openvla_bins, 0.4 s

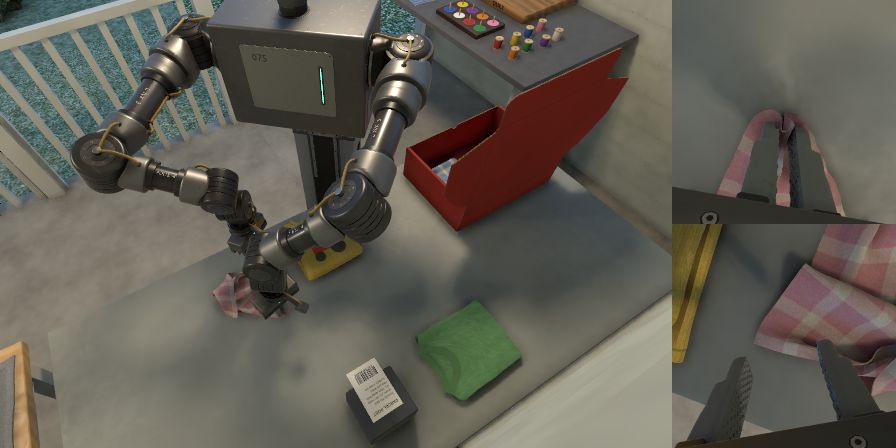R -217 80 1089, 12 60 79, -38 77 -52, 50. L -148 230 1050, 1 55 84, -71 59 -38, 10. Base. Camera 1777, -5 -57 -82

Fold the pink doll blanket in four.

128 128 128 128 128 128 116 128 129 128 128 129 130 16 128 128 128
